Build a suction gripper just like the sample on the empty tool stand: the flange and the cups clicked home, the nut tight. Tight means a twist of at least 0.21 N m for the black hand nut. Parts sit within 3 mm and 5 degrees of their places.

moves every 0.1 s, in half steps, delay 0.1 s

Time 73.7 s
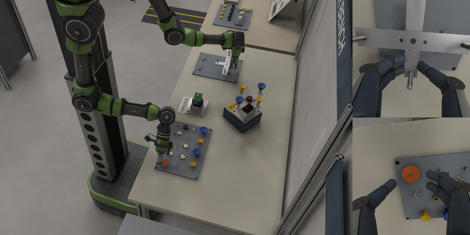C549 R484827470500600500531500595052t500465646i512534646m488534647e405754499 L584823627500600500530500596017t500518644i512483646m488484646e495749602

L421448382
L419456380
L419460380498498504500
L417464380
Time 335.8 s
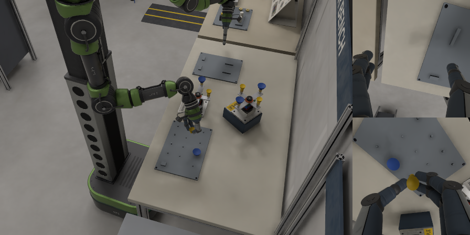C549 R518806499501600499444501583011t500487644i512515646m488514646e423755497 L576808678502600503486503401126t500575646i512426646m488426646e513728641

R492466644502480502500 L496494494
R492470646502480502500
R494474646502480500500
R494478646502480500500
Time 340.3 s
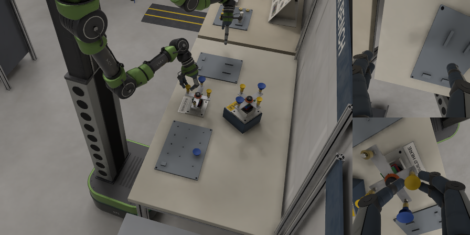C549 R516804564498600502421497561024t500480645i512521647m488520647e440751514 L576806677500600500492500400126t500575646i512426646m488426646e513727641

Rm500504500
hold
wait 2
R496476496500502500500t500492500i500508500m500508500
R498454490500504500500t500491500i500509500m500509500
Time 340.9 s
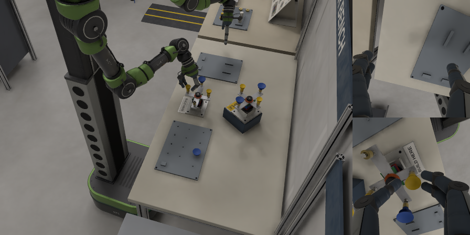C549 R516804564498600502421497561034t500474646i512525647m488525647e440751514 L576806677500600500492500400126t500575646i512426646m488426646e513727641

R501440460500508500500t500492500
R504442426500510500500
R507464392500512500500
R509486372498514500500
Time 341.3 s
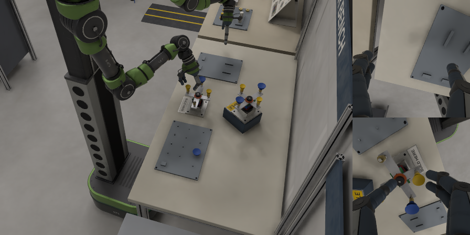C549 R517795557498600503423497564051t500465646i512534647m488534647e439752512 L576807677500600500492500400126t500575646i512426646m488426646e513727641

R510508362498516500500
R512522360498516498500
R510532362498516498500
R512538364498514498500
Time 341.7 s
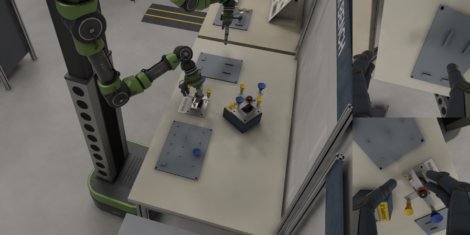C549 R519796536498600503429497570052t500465646i512534647m488534647e434754504 L576806676500600500492500400126t500575646i512426646m488426646e513727641

R510542366498514498500
R510546368498514498500
R510552368496516498500
R510556370496516498500
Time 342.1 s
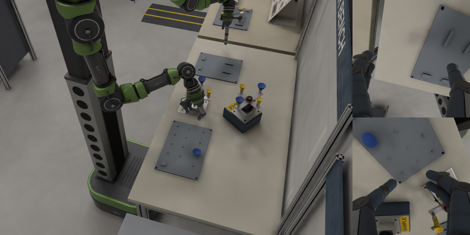C549 R521804512499600502436498577052t500465646i512534647m488534647e428755498 L576806677500600500492500400126t500575646i512426646m488426646e513727641

R509560374496516498500
R509562380498514498500
R507564394498514498500
R504562410498512498500
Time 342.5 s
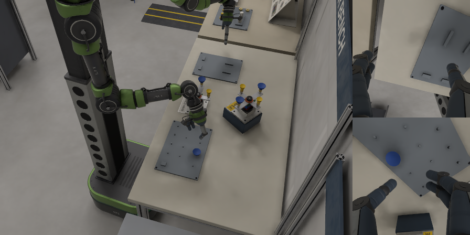C549 R523813494500600501442499581052t500465646i512534647m488534647e427755497 L576806676500600500492500400126t500575646i512426646m488426646e513727641

R502558436498510498500
R501552456
R501540476498504500500
R500528488
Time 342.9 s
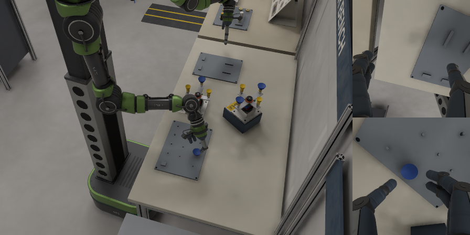C549 R524823484500600501446499584052t500465646i512534647m488534647e428755496 L576806676500600500492500400126t500575646i512426646m488426646e513727641

hold
hold
hold
hold
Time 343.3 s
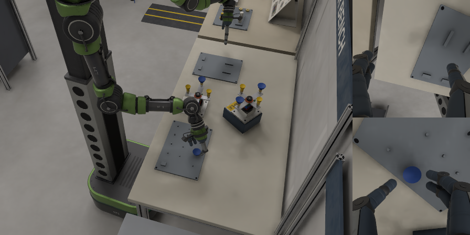C549 R524825483500600500447500585052t500465646i512534647m488534647e429755496 L576806677500600500492500400126t500575646i512426646m488426646e513727641

R496506500500490498500
R496514500500482498500
R496520500500482500500
R498524500
R498524500
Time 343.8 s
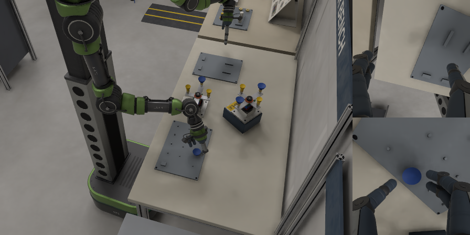C549 R524827483500600500441500581052t500465646i512534647m488534647e428755496 L576806677500600500492500400126t500575646i512426646m488426646e513727641

R498526500
R498522498
R498518498
R498512498
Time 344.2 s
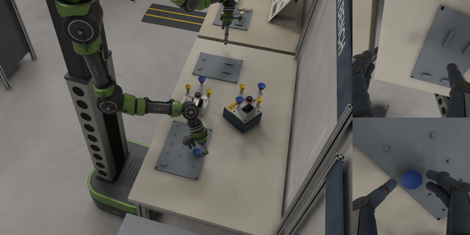C549 R524831483500600500439500580052t500465646i512534647m488534647e429755496 L576806677500600500492500400126t500575646i512426646m488426646e513727641

R496508500
R496506500
hold
hold
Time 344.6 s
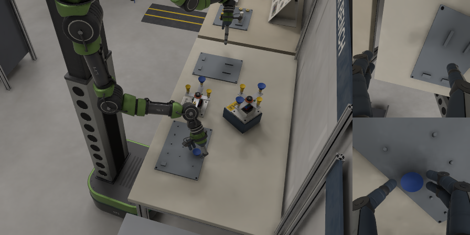C549 R524833483500600500439500580052t500465646i512534647m488534647e430755496 L576806677500600500492500400126t500575646i512426646m488426646e513727641

Rt500504500i500495500m500495500
Rt500505500m500494500
Rt500505500i500495500
Rt500505500i500494500m500494500
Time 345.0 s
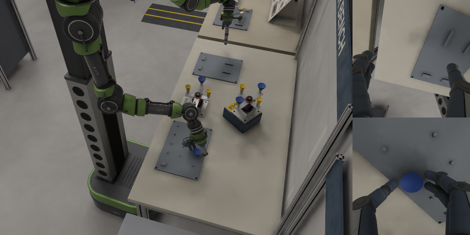C549 R524833483500600500439500580045t500469646i512530647m488530647e430755496 L576806677500600500492500400126t500575646i512426646m488426646e513727641

Rt500505500i500494500m500494500
Rt500505500i500494500m500494500
Rt500505500i500494500m500494500
Rt500505500i500494500m500494500
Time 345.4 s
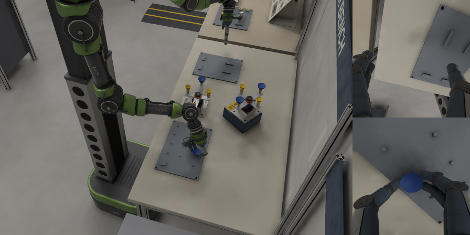C549 R524833483500600500439500580033t500474646i512524647m488523647e430755496 L576806677500600500492500400126t500575646i512426646m488426646e513727641

Rt500502499i500498499m500498499
Rt500508497i500494498m500493497
Rt500516494i500489496m500488495
Rt500520493i500485495m500484495
hold
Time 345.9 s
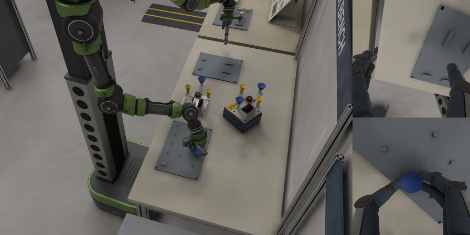C549 R524833483500600500439500580028t500476645i512522646m488521646e430755496 L576806677500600500492500400126t500575646i512426646m488426646e513727641

Rt500517494i500485495
Rm500485495
hold
hold
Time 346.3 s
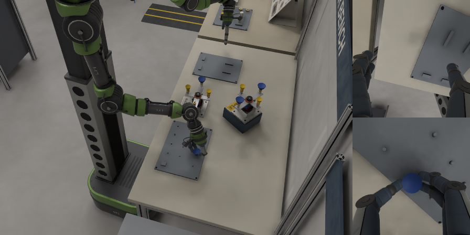C549 R524833483500600500439500580023t500480644i512520646m488519646e430755496 L576806677500600500492500400126t500575646i512426646m488426646e513727641

R498474500
R498448504500498498500
R497418524500494498500
R497402546500488500500
R496396574500486500500
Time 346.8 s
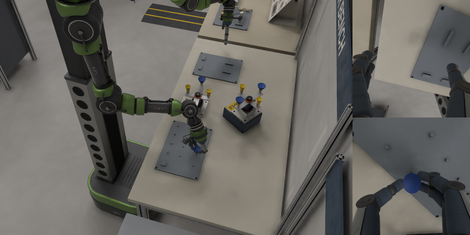C549 R524825485501600500438500579021t500481644i512519646m488519646e427755497 L576806676500600500492500400126t500575646i512426646m488426646e513727641

R495402596500484500500
R495414614500486500500
R497424622502486502500
R497434628502486502500
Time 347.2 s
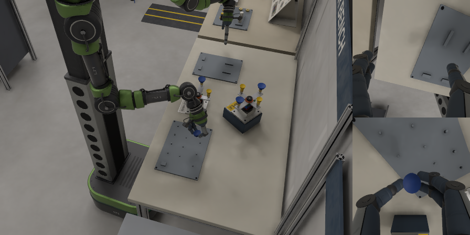C549 R524811498501600500433501574021t500481644i512519646m488519646e426755497 L576806677500600500492500400126t500575646i512426646m488426646e513727641

R496440632502486502500
R494450636502484500500
R496456634502484500500
R495470626502486500500i500487495m500486495
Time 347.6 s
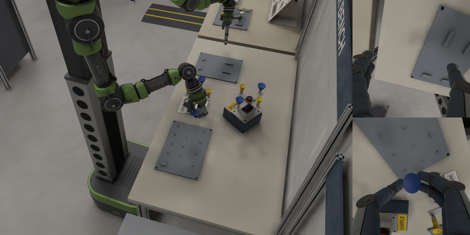C549 R524800521501600500426501567021t500481644i512519646m488518646e431754501 L576806676500600500492500400126t500575646i512426646m488426646e513727641

R497484612502488500500
R496502588500492500500
R496516562500494500500
R497522536
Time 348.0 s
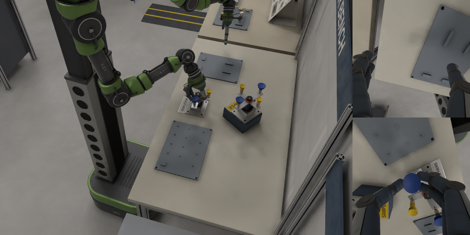C549 R523798538501600500422501563021t500481644i512518645m488518646e435754505 L576807677500600500492500400126t500575646i512426646m488426646e513727641

R496522516502496500500
R496514506502498500500
hold
hold
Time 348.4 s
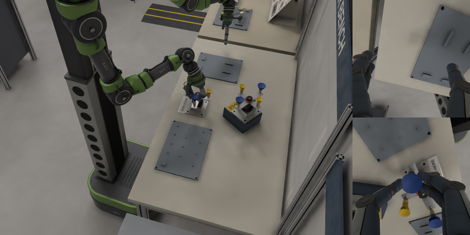C549 R523802542500600500421500561023t500479644i512519645m488519646e436753506 L576806676500600500492500400126t500575646i512426646m488426646e513727641

hold
R498498498502500500500
R498500496504500498500
R498502496
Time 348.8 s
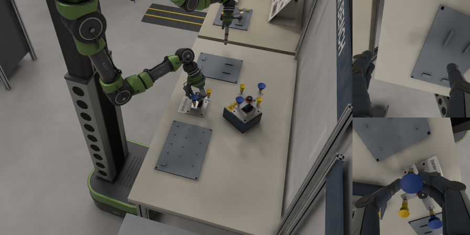C549 R523802543500600500421500561025t500478644i512520646m488519646e436753506 L576806677500600500492500400126t500575646i512426646m488426646e513727641

R496504496
R496506498500500500500
R496506498
R498506498
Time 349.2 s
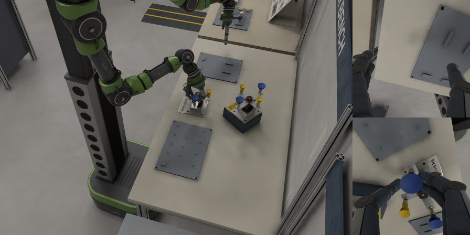C549 R523802542501600502421500561026t500477644i512520646m488520646e436753506 L576806676500600500492500400126t500575646i512426646m488426646e513727641

R498506500
hold
hold
hold
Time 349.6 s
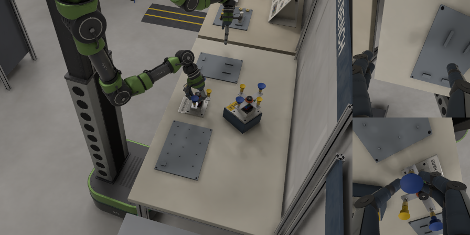C549 R523804542501600502421499561027t500477645i512521646m488520646e436753506 L576806677500600500492500400126t500575646i512426646m488426646e513727641

hold
R496502498
R496504498t500515496i500489497m500488496
Rt500505499i500496499m500496499
Rt500499500i500501500m500501500
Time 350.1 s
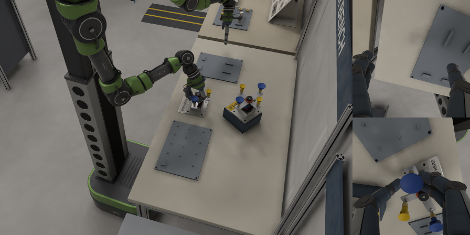C549 R523804542501600502421499561027t500476645i512521646m488521646e436753506 L576806677500600500492500400126t500575646i512426646m488426646e513727641

Rt500498500i500502500m500502500
Rt500497500i500503500m500503500
Rt500497500i500504500m500504500
Rt500493500i500507500m500508500
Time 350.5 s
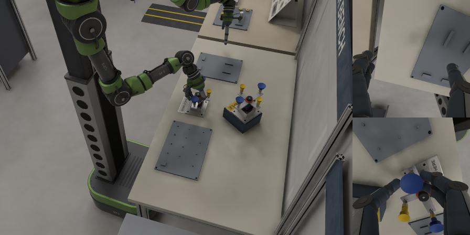C549 R523804542501600502421500561034t500473645i512524646m488524647e435753506 L576806677500600500492500400126t500575646i512426646m488426646e513727641

Rt500496500
Rt500497500
Ri500502500
hold
Ri500501500
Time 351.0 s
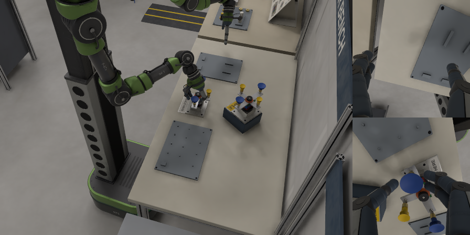C549 R523804542501600502421499561046t500468645i512531646m488531647e435753506 L576806677500600500492500400126t500575646i512426646m488426646e513727641

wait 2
R498488500500496500500t500491500i500509500m500508500
R500474504500490500500t500483500i500517500m500517500
R504462514500484500500t500479500i500521500m500521500
R507456526500478500500
R511460542500474502500
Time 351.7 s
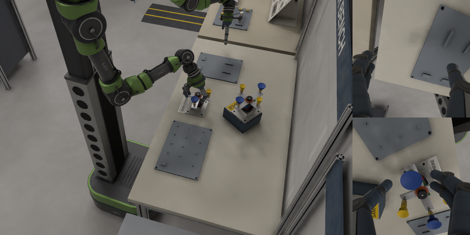C549 R523801543500600502418500558074t500454645i512545647m488545647e436753506 L576806677500600500492500400126t500575646i512426646m488426646e513727641

R513464552500472502500
R516474558500472502500
R514484558500472502500i500501500
R515494554500476502500
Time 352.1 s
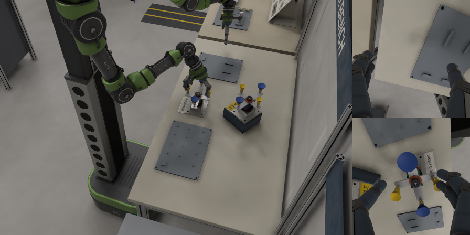C549 R526796550499600501411499545090t500446645i512553646m488553647e440752509 L576806677500600500492500400126t500575646i512426646m488426646e513727641

R511502546500478500500
R507510536500482500500
R503516524500486500500
R502516512
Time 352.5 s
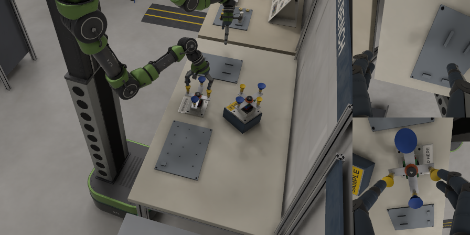C549 R528796559498600500405498532090t500446645i512553647m488553647e444751513 L576807677500600500492500400126t500575646i512426646m488426646e513728641

R500514506
R498510502
hold
hold
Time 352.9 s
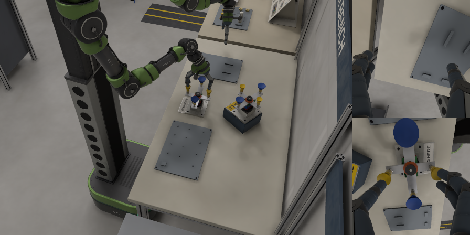C549 R529798561498600500405498530090t500446645i512553647m488553647e444751514 L576806676500600500492500400126t500575646i512426646m488426646e513728641

hold
hold
R498506498
R498512496
R498520496
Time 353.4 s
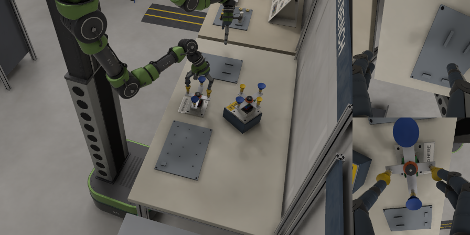C549 R529799561498600500405498530090t500446645i512553647m488553647e444751514 L576806677500600500492500400126t500575646i512426646m488426646e513727641

R498522498
R498524498
R496528498
R494532498
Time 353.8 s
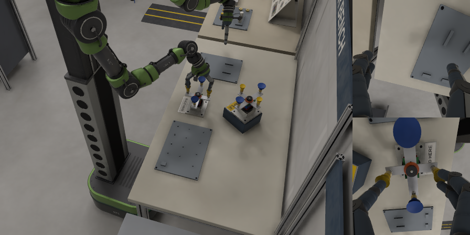C549 R529801560499600500405499530092t500445645i512554646m488554646e444750514 L576806676500600500492500400126t500575646i512426646m488426646e513727641

R494534498t500503501i500496501m500496501
R494534498t500508501i500494501m500495501
Rt500514501i500489501m500490501
Rt500521500i500484501m500485501
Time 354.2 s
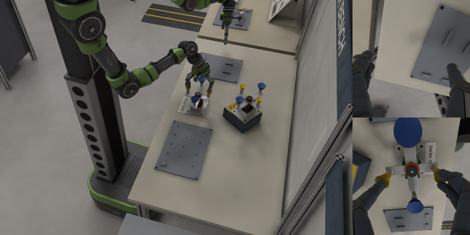C549 R529801560499600501405499530092t500445645i512554646m488554646e444750514 L576806676500600500492500400126t500575646i512426646m488426646e513727641

R492534498m500484501
Rt500501501i500496501m500496501
R490532496m500496501
R490528496t500496501i500497501
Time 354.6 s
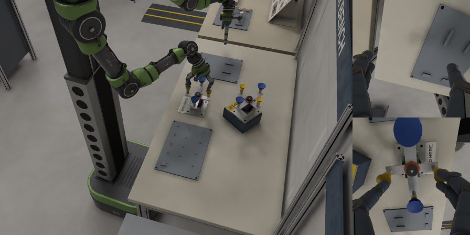C549 R529801561499600501405499530083t500452645i512552646m488552646e444750514 L576806676500600500492500400126t500575646i512426646m488426646e513727641

R492524496t500496501
R492516496t500496501
R494506496m500498501
R494498496t500496501i500498501
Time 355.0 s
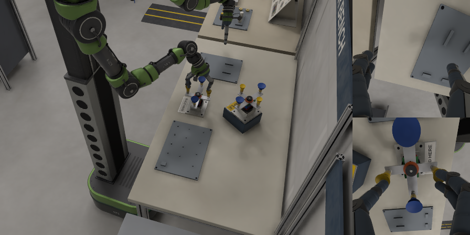C549 R529801561499600501405499530083t500450645i512550646m488550646e444750514 L576806677500600500492500400126t500575646i512426646m488426646e513727641

R496490496t500496501i500499501m500499501
R496486494t500496501i500500501
R498482496502500500500i500501500m500501500
Rt500502500
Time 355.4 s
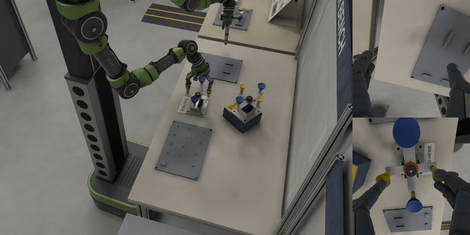C549 R529800560498600500405498530087t500445646i512549647m488549647e444751514 L576807677499600500492500400126t500575646i512426646m488426646e513728641

Rt500503499i500501499
R496496500
hold
hold
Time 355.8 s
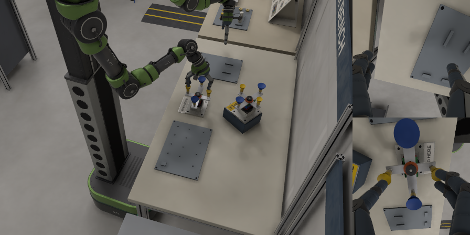C549 R529798560499600501405498530085t500448645i512550646m488550647e443751513 L576806677500600500492500400126t500575646i512426646m488426646e513728641

hold
R492486482500502500500 L492484484
R487476464500504500500 L487470470
R476470433500508498500 L485464446504500494500
R467474407500510498500 L486466428508498488500
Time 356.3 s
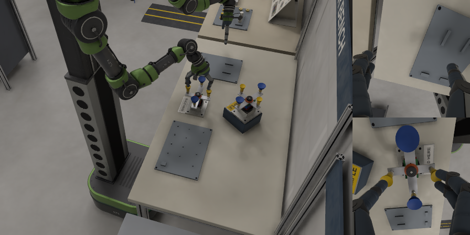C549 R528796556499600501405498532085t500448645i512550646m488550647e441752511 L575803673500600500492500400126t500575646i512426646m488426646e509732637

R459482385500512498500 L485472408508496486500
R457488375498512500500 L483476393508494486500
R458492371498512500500 L477480383504496488500
R457496373498512500500 L471484379502498488500
